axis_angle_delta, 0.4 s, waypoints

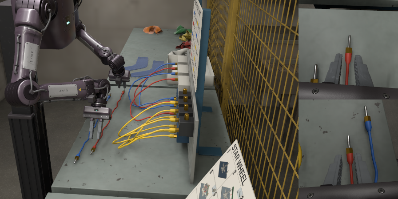R 267 -224 56, -5 -54 -84, -100 8 0, 20. L 306 332 57, 5 54 -84, 100 -9 0, 20. Base. Camera 546 -1401 771, -4 91 -42, 100 6 2

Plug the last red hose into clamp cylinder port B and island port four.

right position: -0.4 -0.8 -4.3; rotation: -0.77 0.54 0.35 0.1
left position: 0.2 0.9 -4.3; rotation: -0.02 0.16 0.99 0.5
base: 0.0 0.0 0.0
